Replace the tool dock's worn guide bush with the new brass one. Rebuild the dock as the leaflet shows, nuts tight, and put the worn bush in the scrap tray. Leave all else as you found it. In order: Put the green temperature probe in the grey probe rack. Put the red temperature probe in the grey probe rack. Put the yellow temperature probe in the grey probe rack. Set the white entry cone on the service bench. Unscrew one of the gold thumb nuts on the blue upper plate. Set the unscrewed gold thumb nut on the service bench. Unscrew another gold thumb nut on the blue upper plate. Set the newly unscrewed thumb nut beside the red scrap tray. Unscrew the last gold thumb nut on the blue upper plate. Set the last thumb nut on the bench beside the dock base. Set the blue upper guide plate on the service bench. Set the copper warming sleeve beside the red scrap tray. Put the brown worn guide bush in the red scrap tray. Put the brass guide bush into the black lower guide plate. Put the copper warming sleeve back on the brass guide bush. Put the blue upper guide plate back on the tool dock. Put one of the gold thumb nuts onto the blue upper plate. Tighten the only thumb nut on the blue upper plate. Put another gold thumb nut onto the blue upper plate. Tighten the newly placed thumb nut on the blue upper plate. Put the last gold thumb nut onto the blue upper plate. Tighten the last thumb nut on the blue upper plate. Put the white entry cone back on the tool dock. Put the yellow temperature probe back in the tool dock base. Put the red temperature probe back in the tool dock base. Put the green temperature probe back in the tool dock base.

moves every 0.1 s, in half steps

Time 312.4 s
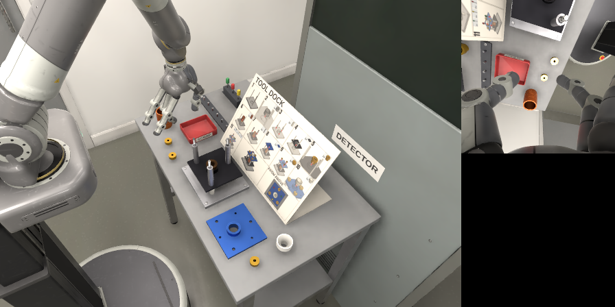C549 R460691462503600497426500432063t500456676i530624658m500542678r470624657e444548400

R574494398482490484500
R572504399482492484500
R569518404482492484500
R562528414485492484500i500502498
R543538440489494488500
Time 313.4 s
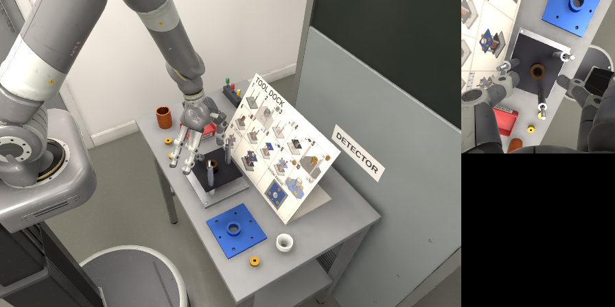C549 R480701434519597483433500426063t500456676i530623659m500542678r470625657e446549399

hold
hold
hold
R500512500t500504500i500502498m500496500
R500526500t500505500m500495500
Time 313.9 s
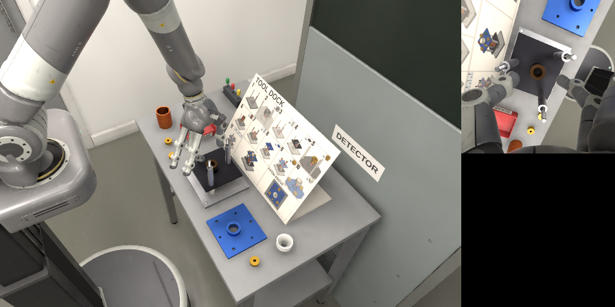C549 R480703434519597483433500426061t500457676i530623659m500541678r470625657e447550400

R500540500
R500546500t500505500m500495500
R500548500t500501500m500499500
R500546497t500505499i500502498m500492498r500498502
R500540500t500503500i500503497m500497500r500501500
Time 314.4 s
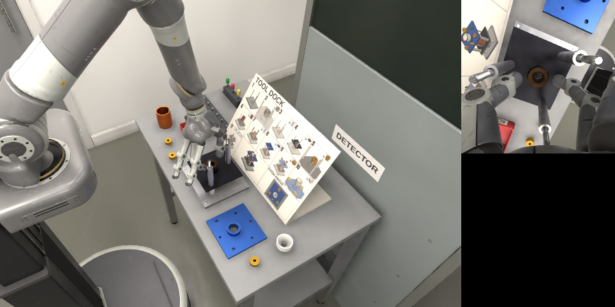C549 R480716433519597483433500426048t500462675i530622660m500534677r470624657e453558407

R500530500t500506499i500501499m500491498r500498502
R499516501t500501500i500503497m500501501r500501499
Ri500505496
hold
Ri500504496r500503497
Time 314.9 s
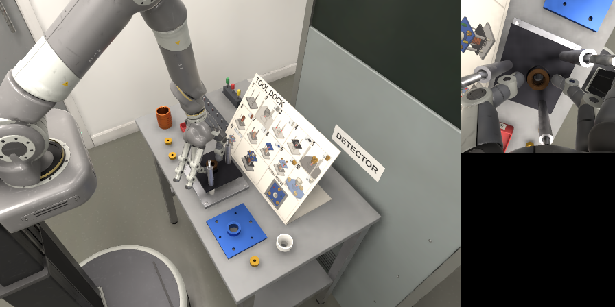C549 R480719434519597483433500426045t500464675i530625657m500533678r470622659e454561409

Rt500503500i500501499m500496500r500502498
Rt500504500m500495500
R500498500t500504501
Rt500504500m500495500
Rt500504500m500495500
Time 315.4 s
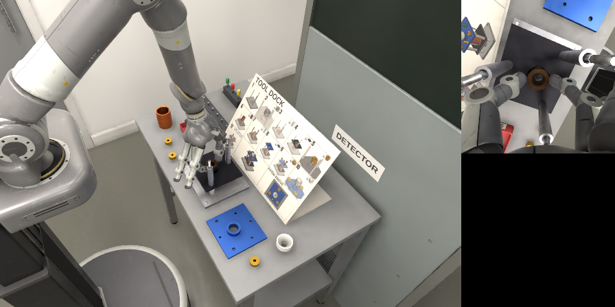C549 R480719434519597483433500426036t500468676i530625657m500528678r470622660e454561409

Rt500505500m500495500
Rm500501500
Rt500510497i500497503m500483494r500501499
Rt500522491i500493506m500465484r500498502
Rt500531486i500493506m500451474r500494505
R500498500i500492506m500453475r500492506
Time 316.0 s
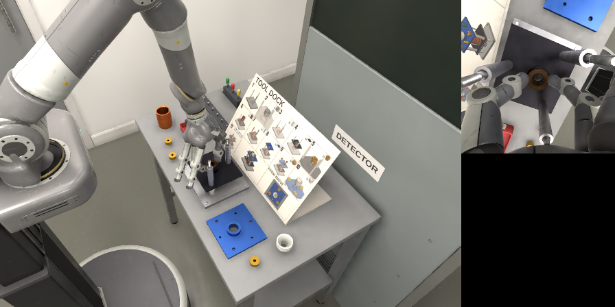C549 R480719434519597483433500426030t500472675i530620661m500526677r470619662e454561409

R500492500t500530487i500492506m500452475r500491506
R500486500i500492506r500493505
R499476499i500492505r500492505
R500464500i500492505r500492505
R498444504i500492505
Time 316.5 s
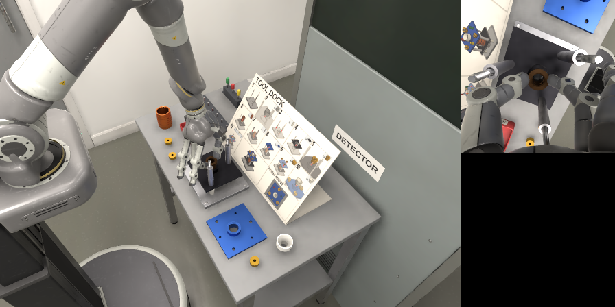C549 R480713434519597483433500426029t500473675i530608670m500525677r470606671e452557406

R495426513i500492505r500494503
R490412534500496500500i500493504r500495503
R483410560500490500500
R476428588499488501500r500496502
R473456608499486501500i500498501r500498501
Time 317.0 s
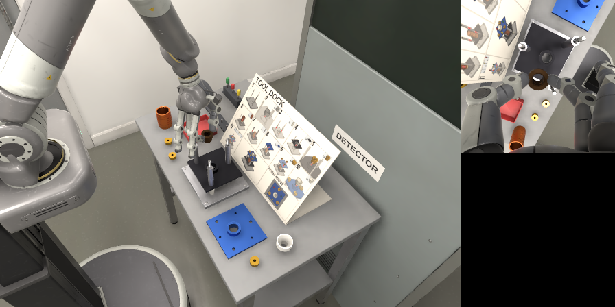C549 R476692446521597484438500422029t500473675i530599675m500525677r470600675e441546402

R471488618500484500500
R468514618500484500500i500498501r500499500
R468538612500484500500e522556573
R471556607500484500500
R476574594501486499500i500499500r500498501
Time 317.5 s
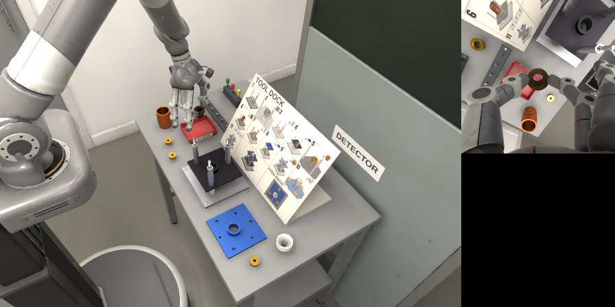C549 R468697478522597486450499413029t500473675i530598676m500525677r470597675e445558420

R478588581501488499500
R481600562503492500500
R489602544503494500500i500498501
R495586521
R498564507
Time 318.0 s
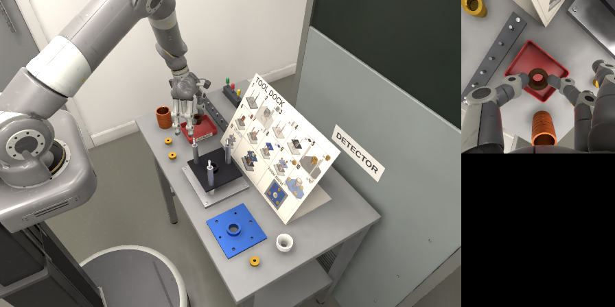C549 R464723493523597487456499410029t500473675i530595676m500525677r470595676e447580439

R499540501
R501522499
R501514499
R501508499
R500502500
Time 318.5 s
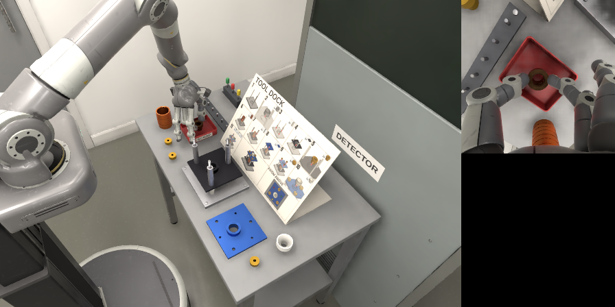C549 R464730494523597489456500410029t500473675i530595677m500525677r470595676e448585441

hold
hold
R499506499
R500510500
R500512500
R500512500
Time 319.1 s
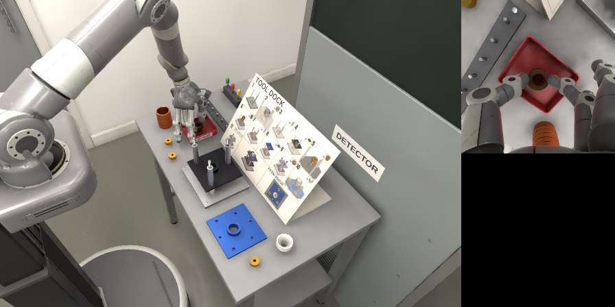C549 R464732494523597489456500410029t500473675i530595677m500525677r470595676e448586442

hold
hold
Rt500523491m500463483
Rt500508498m500486496
R500498500t500499500m500501500
Rt500498500m500502500
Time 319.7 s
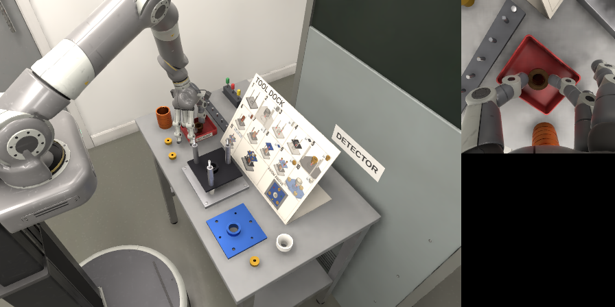C549 R464733494523597489456500410033t500471675i530595677m500527678r470595676e448587442

R501494499t500497500m500503500
R501490499t500496500m500503500
R500482500t500493500i500515492m500506500r500514492
R499474499t500495500i500522487m500505500r500520488
R503458500500508500500i500522486m500503500r500521487
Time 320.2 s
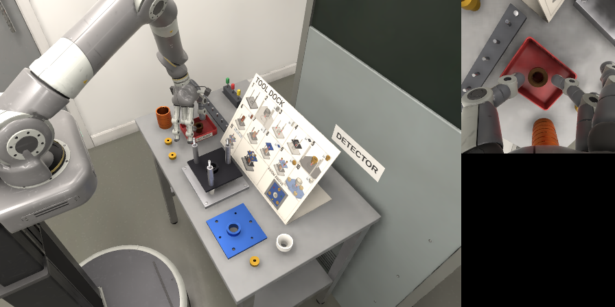C549 R464728493523597489456500410045t500465675i530610668m500534678r470609669e448584441

R508444503501520501500i500515489r500516489
R521438508503544506500i500510492r500511491e516480471
R532442511505566509500i500507494r500507494
R538452511508578509500
R536462512510582507500r500503498
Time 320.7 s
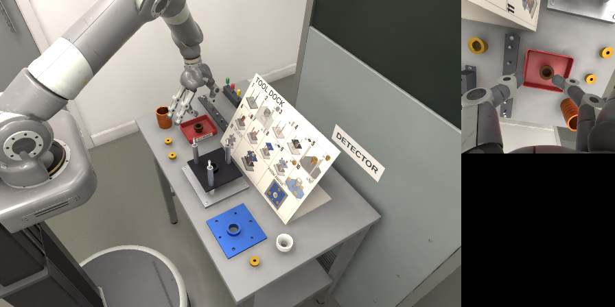C549 R471713496510598485416501446046t500464675i530624658m500534678r470623658e451579434

R536472512511584506500i500501499
R538478511513584505500
R538484508513582502500
R538486508511582500500
R535488511513582499500
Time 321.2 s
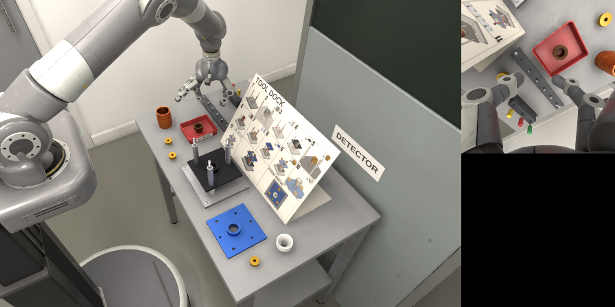C549 R481707499499600493403500525046t500464675i530624657m500534678r470625657e455579430

R535492511513582496500
R535496508510582493500
R534496510512582492500
R532500511510582490500
R532504511507580490500
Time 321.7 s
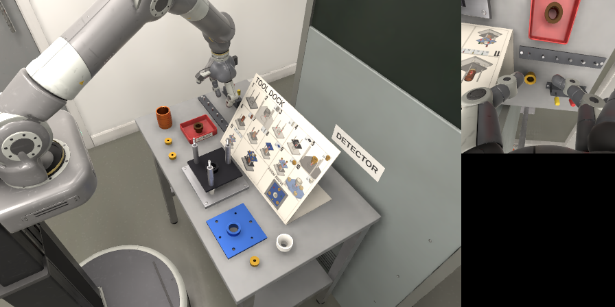C549 R491707502504600503450500587046t500464675i530624657m500534678r470625657e453577430

R534506512505582487500
R532510514502582487500
R532514514502582487500
R534518512500582486500
R533524515498582486500e477552552
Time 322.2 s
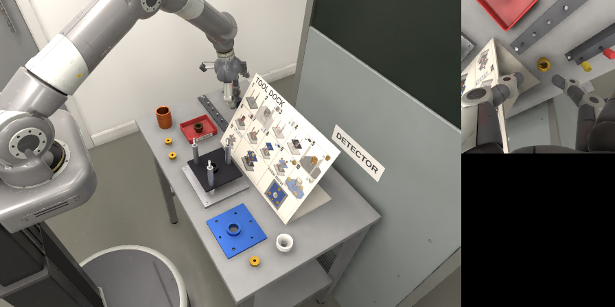C549 R500710506516599495528500596046t500464675i530624657m500534678r470625657e445582442

R532534517495580489500
R532548514493576490500
R529556511493568490500
R518556508496544493500
R508548503499520496500
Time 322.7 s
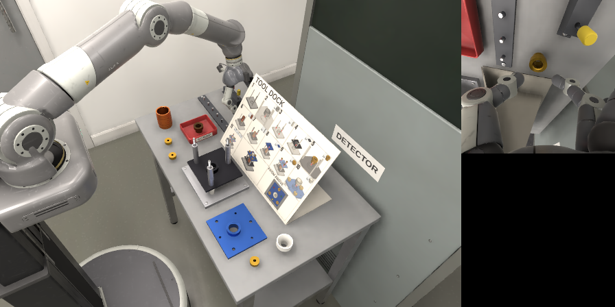C549 R507724509516597480576501565046t500464675i530624657m500534678r470625657e443607453

R503534500
R501522499
R501512501
R500506500500500500500
hold
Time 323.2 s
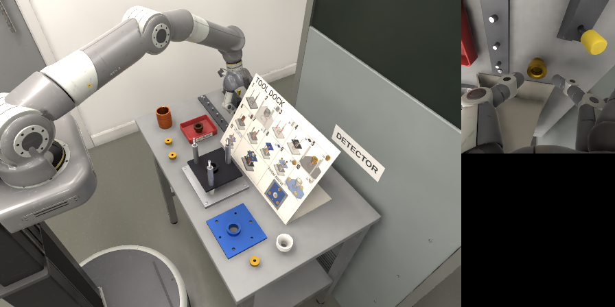C549 R507728509516597480577500563046t500464675i530624657m500534678r470625657e444613454

hold
R500500500
hold
R500502500
R500510497
R500520497
R500526497
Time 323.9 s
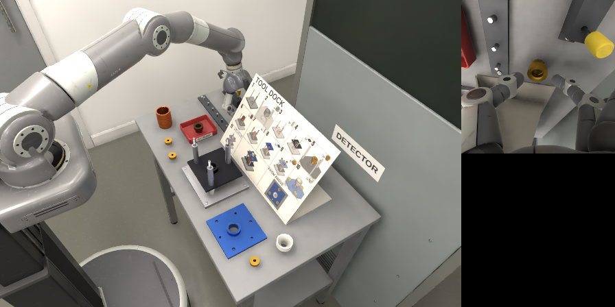C549 R507731508516597480577500563046t500464675i530624657m500534678r470625657e444615454

R501522499
R500514500
R500504500
hold
hold
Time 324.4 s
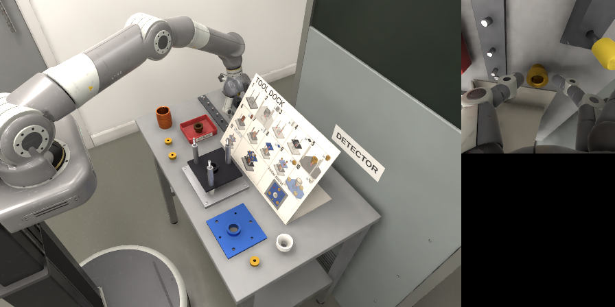C549 R507734508516597480577500563046t500464675i530624657m500534678r470625657e444618454

Rt500503501m500496500
Rt500504501m500495500
Rm500495500
Rt500505500m500495500
Rt500506500m500495500
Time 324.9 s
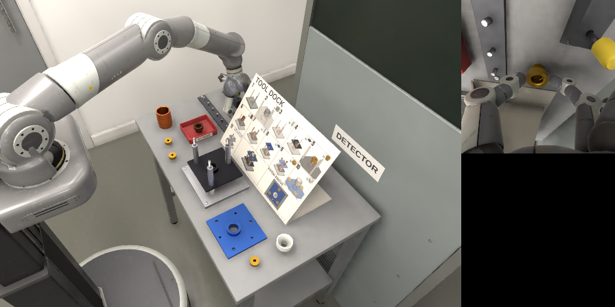C549 R507734508516597480577500563036t500468676i530624657m500528678r470625657e444617454

Rt500506500m500495500
Rt500501500m500499500
Rt500512496i500497503m500481494r500498502
Rt500524490i500494505m500464483r500495505
Rt500533485i500493506m500452474r500492507
Ri500492506r500492507
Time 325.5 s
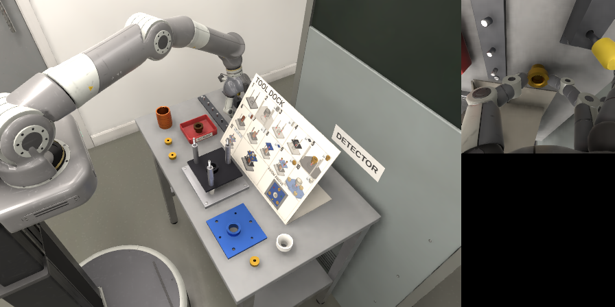C549 R508734508516597480577500563029t500472675i530620661m500525678r470621661e444618454

R500496500t500532486i500492506m500453474r500492506
R500492500i500492506r500491506
R500486500i500492505m500452474r500493505
R500478500i500492505r500492505
R499462499i500492505r500492505
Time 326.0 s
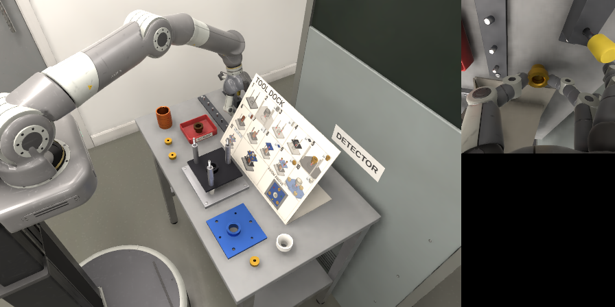C549 R508732508516597480577500563029t500473675i530609669m500525678r470610669e444615454

R499442499i500492505r500494503
R499414496500502500500i500492505r500495503
R497392491500506500500i500494503r500496502
R496380487500508500500r500495502
R493378481499510501500
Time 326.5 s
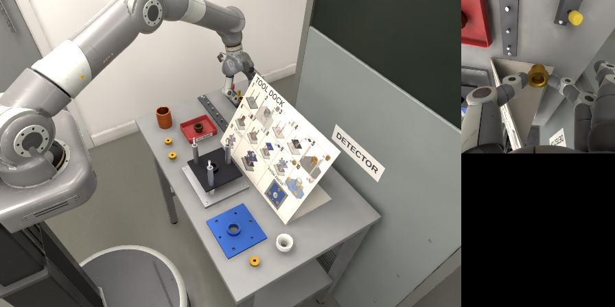C549 R507707507516597480579499561029t500473675i530598675m500525678r470600674e441595451

R489378474499516501500i500498501r500497501
R488380467499522501500i500497501r500497501
R486386456499528501500
R482392446497532503500
R477400431497540503500
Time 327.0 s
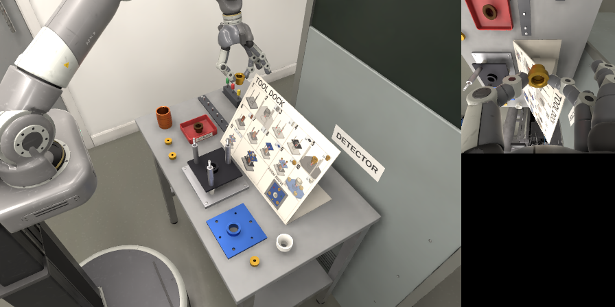C549 R503675496511597477591499542029t500473675i530594676m500525678r470595676e435571443

R471412420499550501500
R468434404499560501500
R464458394497564503500
R462486387497568503500
R462512384499570501500
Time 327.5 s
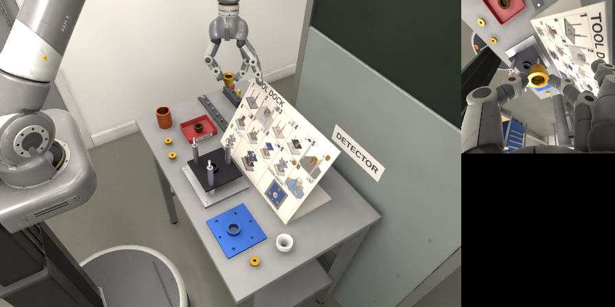C549 R495660473499597475600499495029t500473675i530594676m500525678r470595676e427552429

R464538389499566501500
R466558397497562503500
R470576410497554503500
R474588423499548501500
R477600434500540500500
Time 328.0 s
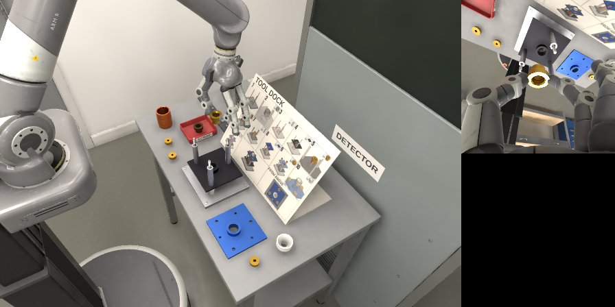C549 R485678444483597480578500437029t500473675i530594676m500525678r470595676e428548422

R482606446500532500500
R487608460500522500500
R492606474501514499500
R495586486500508497500
R496560493
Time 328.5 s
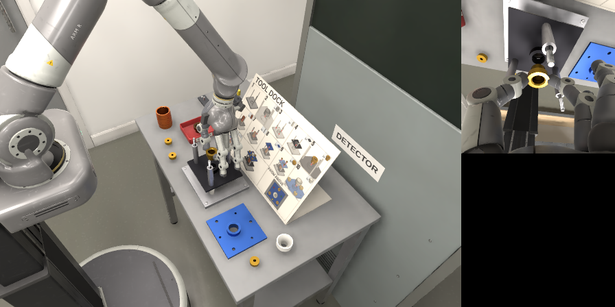C549 R481706434479596483564500423029t500473675i530594676m500525678r470595676e440560428

R499538499
R500522500501500499500
R500512500
R500506500
R500502500
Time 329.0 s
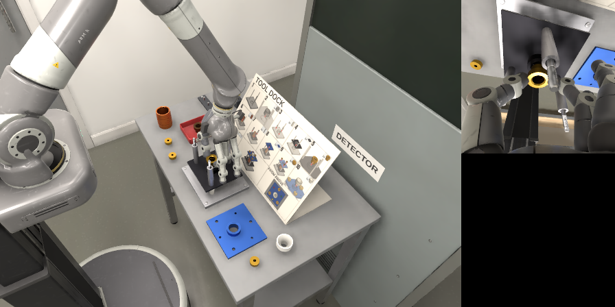C549 R481713434480597484563500423029t500473675i530594676m500525678r470595676e442564430

hold
R500500500
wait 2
R499502499500500497500
R497504500499500496500
R497504500500500497500
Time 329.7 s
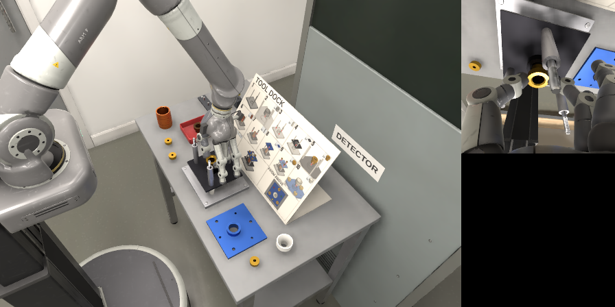C549 R481714433482597483564499423029t500473675i530594676m500525678r470595676e442564430

R500506500
R501506499
R500504500
R500504500
R500504500
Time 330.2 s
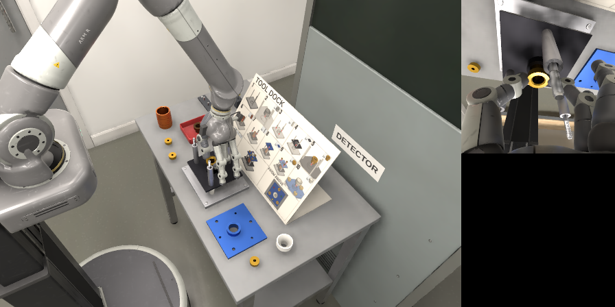C549 R481715433482597484564499423029t500473675i530594676m500525678r470595676e442565430

hold
hold
R501512501
R500520500
R500518500
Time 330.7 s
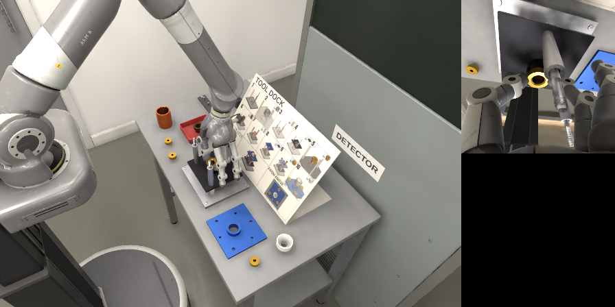C549 R481718434482597484564499423029t500473675i530594676m500525678r470595676e443566431

R500510500
hold
R500502500
hold
hold
